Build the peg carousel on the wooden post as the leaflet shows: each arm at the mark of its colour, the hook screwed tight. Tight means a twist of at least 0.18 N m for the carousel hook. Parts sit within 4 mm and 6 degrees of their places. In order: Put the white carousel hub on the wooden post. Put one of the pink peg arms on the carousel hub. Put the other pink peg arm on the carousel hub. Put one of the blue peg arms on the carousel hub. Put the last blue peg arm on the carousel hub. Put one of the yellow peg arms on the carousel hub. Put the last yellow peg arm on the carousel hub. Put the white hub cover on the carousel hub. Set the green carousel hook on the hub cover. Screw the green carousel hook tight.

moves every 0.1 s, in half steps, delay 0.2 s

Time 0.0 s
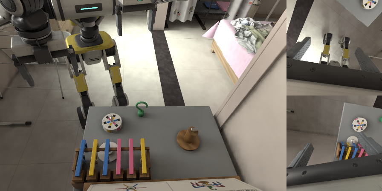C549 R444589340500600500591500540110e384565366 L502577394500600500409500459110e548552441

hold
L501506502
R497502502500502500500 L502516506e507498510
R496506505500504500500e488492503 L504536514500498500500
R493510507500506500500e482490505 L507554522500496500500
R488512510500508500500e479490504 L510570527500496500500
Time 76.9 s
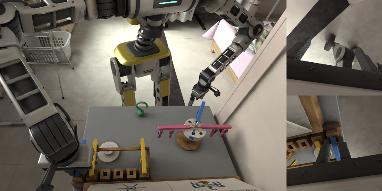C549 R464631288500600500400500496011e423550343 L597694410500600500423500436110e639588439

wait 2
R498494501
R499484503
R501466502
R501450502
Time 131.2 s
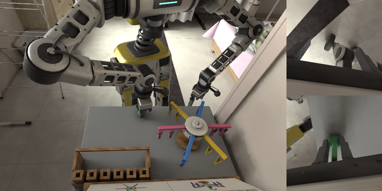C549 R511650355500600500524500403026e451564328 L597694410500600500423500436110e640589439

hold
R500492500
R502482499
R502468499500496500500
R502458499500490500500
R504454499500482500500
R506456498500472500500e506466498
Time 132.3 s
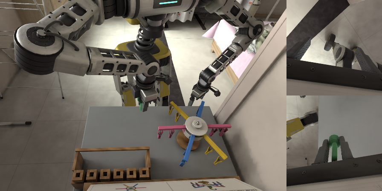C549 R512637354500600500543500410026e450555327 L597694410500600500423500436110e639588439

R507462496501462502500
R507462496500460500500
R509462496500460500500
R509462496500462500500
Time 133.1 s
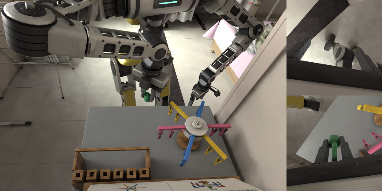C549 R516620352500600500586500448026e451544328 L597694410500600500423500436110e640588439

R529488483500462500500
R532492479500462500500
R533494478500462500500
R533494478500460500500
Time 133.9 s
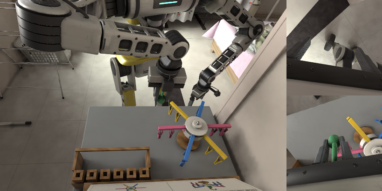C549 R527614345500600501600500504026e460541326 L597694410500600500423500436110e640588439

R536494479500460500500
R536494479499462498500e531492499
R534496480499462498500e531496499
R534496480500460500500
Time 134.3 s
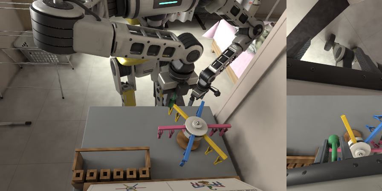C549 R535613340500600501594500533026e466542325 L597694410500600500423500436110e640588439

R534496480500460500500
R535496477500462500500
R535494477497462499500
R535494477497460499500
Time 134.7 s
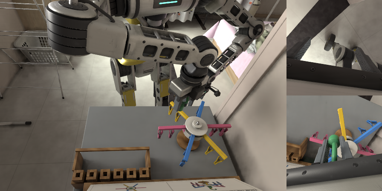C549 R543612336500600501581499559026e473542325 L597694410500600500423500436110e639588439

R533494478500460500500
R531496477500462500500
R531498477500462500500
R531502477499462498500
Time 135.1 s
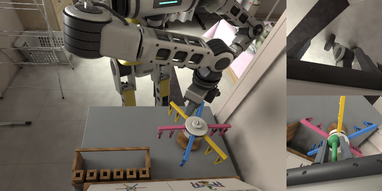C549 R550610331500600500560500580026e479543325 L597694410500600500423500436110e639588439

R525512483499464498500
R517520489500468500500
R508522494500476500500
R505516497500484500500
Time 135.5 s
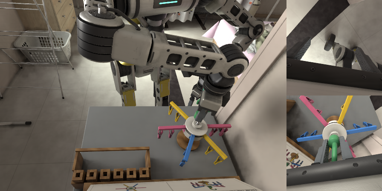C549 R556611326500600500536500593026e485545326 L597694410500600500423500436110e639588439

R503510501
hold
hold
hold
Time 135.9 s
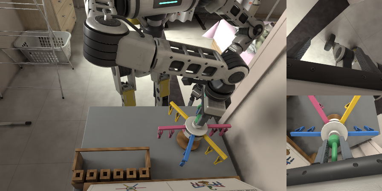C549 R558615325500600500524500597026e486548326 L597694410500600500423500436110e639588439

hold
R499500498
R500502500
R500506500
R500506500
R500506500
R501506502
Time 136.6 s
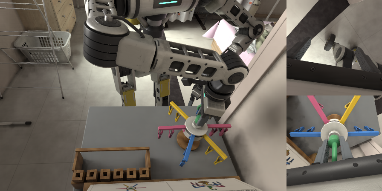C549 R558616325500600500524500597026e486548326 L597694410500600500423500436110e639588439

R501506502
R500504500
R499504498
R500504500
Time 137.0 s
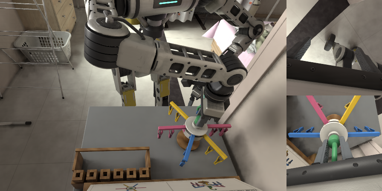C549 R558617326500600500524500597026e487548326 L597694410500600500423500436110e639588439

hold
hold
R500502500
hold
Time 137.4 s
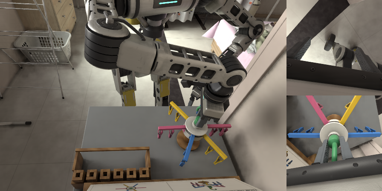C549 R558617326500600500524500597026e487549326 L597694410500600500423500436110e639588439

hold
R500504500
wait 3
R500504500500516500500
R500504500500532500500e503496501
R500504500500538500500
R500504500502540499500
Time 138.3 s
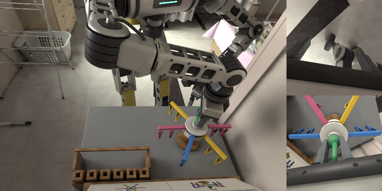C549 R558617326500600500531500595026e487549326 L597694410500600500423500436110e639588439

R500506500502540499500
R500506500500540500500
R500506500500540500500
R501506502500540500500
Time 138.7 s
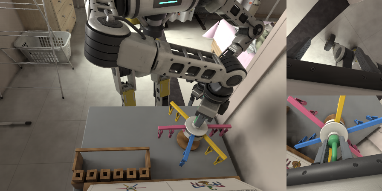C549 R558617325500600500554500584026e487548326 L597694410500600500423500436110e639588438

R501506502502540499500
R501506502502540499500
R501506502502540499500e501492502
R501506502500540500500
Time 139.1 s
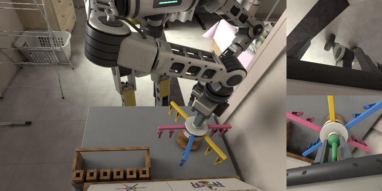C549 R558617325500600500578500562026e487548326 L597694410500600500423500436110e639588438

R501506502500540500500
R501506502502540499500
R501504502502540499500
R501504502500540500500
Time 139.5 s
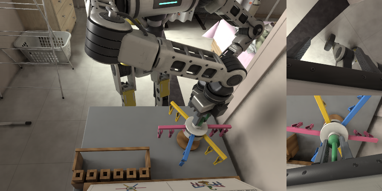C549 R558617325500600500593500537026e488546326 L597694410500600500423500436110e640588439

R501504502500538500500
R503504501500538500500
R503504501502540499500
R500504500501540497500
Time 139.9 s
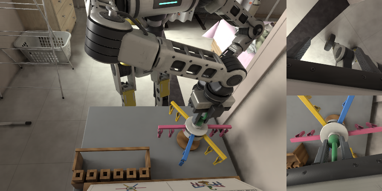C549 R558617325500600500600500509026e488546326 L597694410500600500423500436110e640588439

R501506502499540498500
R501506502500540500500
R500506500500540500500
R500506500502536499500
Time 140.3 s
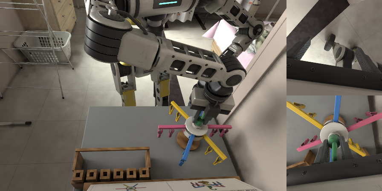C549 R558617325500600500598500480026e488545326 L597694410500600500423500436110e640588439

R500506500500524500500
hold
hold
R500506500500528500500
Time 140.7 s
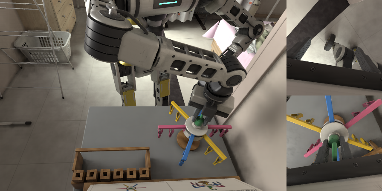C549 R558617325500600500592500461026e488545326 L597694410500600500423500436110e640588439

R502506499500556500500
R502506499500568500500
R502506499500568500500
R500506500500568500500e501490502
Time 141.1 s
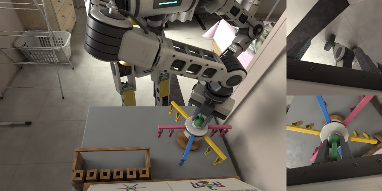C549 R558617325500600500578500438026e488545326 L597694410500600500423500436110e640588439

R500506500499568498500
R500506500500568500500
R502506499500568500500
R502506499500568500500
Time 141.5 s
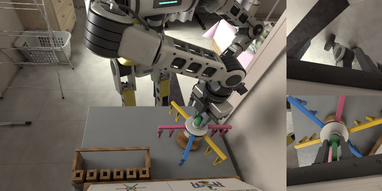C549 R558617325500600500545500410026e488543327 L597694410500600500423500436110e640588439

R502506499500570500500
R502506499500570500500
R502506499500568500500
R502506499500568500500e507492503
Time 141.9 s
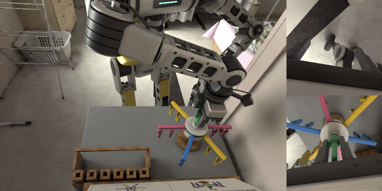C549 R558617325500600500489500401026e488542327 L597694410500600500423500436110e640588439

R502506499500568500500
R502508499500568500500
R502508499500564500500
R502508499500542500500
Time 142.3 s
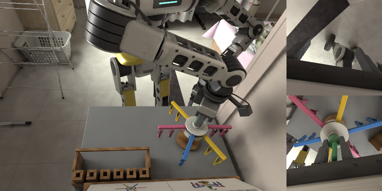C549 R558618325500600500443500418026e489540327 L597694410500600500423500436110e640588439

hold
hold
hold
R501508497500528500500
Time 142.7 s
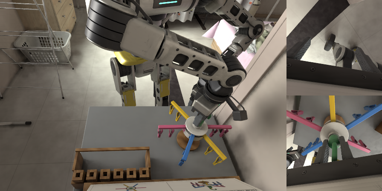C549 R558618326500600500425500434026e489540328 L597694410500600500423500436110e640588439

R501508497500556500500
R501508497500568500500
R501508497500568500500e508488504
R502508499500568500500
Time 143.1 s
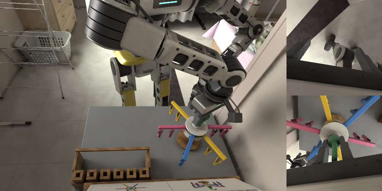C549 R558618326500600501411500455026e490539328 L597694410500600500423500436110e640588439

R502508499498568501500
R501508497500570500500
R501508497500570500500
R501508497500568500500
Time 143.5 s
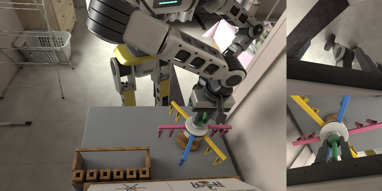C549 R558618326500600500400500503026e491536329 L597694410500600500423500436110e640588439

R501508497500568500500
R501508497500568500500
R501508497500568500500
R500508500500570500500
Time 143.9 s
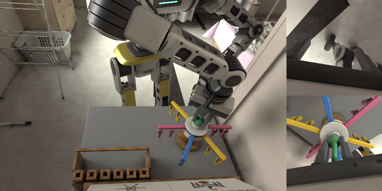C549 R558618326500600501414500551026e491535329 L597694410500600500423500436110e640588439

R500508500500570500500
R500508500500568500500
R499508498500564500500
R499508498500540500500
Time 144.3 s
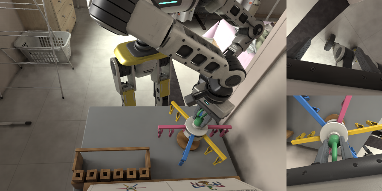C549 R558618326500600500450500586026e493532330 L597694410500600500423500436110e640588439

R499508498500516500500
hold
hold
hold
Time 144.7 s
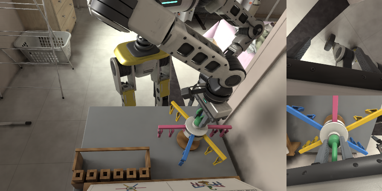C549 R558618326500600500472500596026e493531331 L597694410500600500423500436110e640588439

R500506500
R500504500
R500500500
R500498500
R499496498
R499494498
hold
R500496500
hold
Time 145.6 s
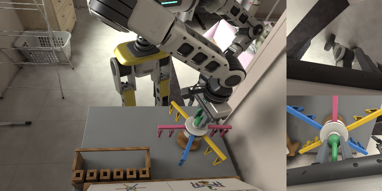C549 R558617325500600500472500596026e493531331 L597694410500600500423500436110e640588439

hold
R500502500
R500504500500500500540
R500504500500500500540
R500502500500500500521
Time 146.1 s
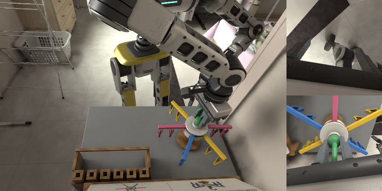C549 R558617326500600500472500596031e493530331 L597694410500600500423500436110e640588439

R500502500
R500502500500492500500
R500500500500458500500
R500500500500420500500
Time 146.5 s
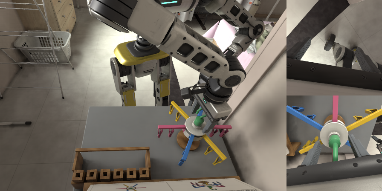C549 R558618325500600500472500596068e493531331 L597694410500600500423500436110e640588439

R500500500500400500500
R500500500500396500500e494512494
R499500498500396500500
R500500500500396500500
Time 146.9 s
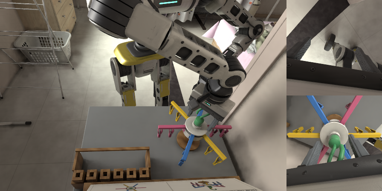C549 R558618325500600500423500564068e492534330 L597694410500600500423500436110e640588439

R500502500500398500500
R500500500499398498500
R500500500499396498500
R500500500500396500500
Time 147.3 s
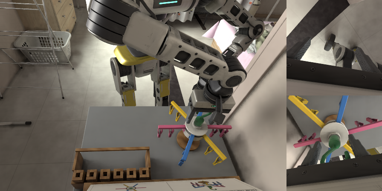C549 R558618325500600500400500502068e491537329 L597694410500600500423500436110e640588439

R500500500500396500500
R500500500500396500500e496508498
R500500500500398500500
R500500500500398500500
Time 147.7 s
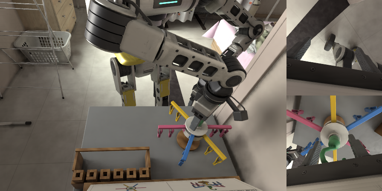C549 R558618325500600500434500425068e489540327 L597694410500600500423500436110e639588439

R500502500500396500500
R500502500500396500500
R500500500500398500500
R500500500500398500500e497502499
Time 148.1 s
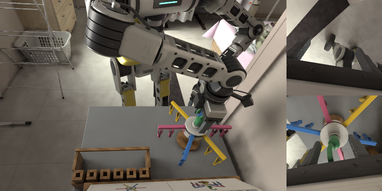C549 R558618325500600500504500400068e488542327 L597694410500600500423500436110e640588439

R500500500500396500500
R500500500500396500500
R500500500500396500500
R500500500502396499500
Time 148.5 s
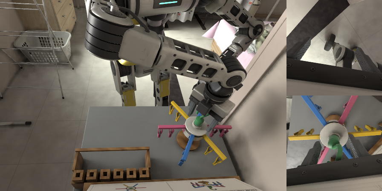C549 R558618325500600500572500431068e488544327 L597694410500600500423500436110e640588439

R500500500500396500500
R500500500500398500500
R501500502500398500500
R500500500500396500500e500502500
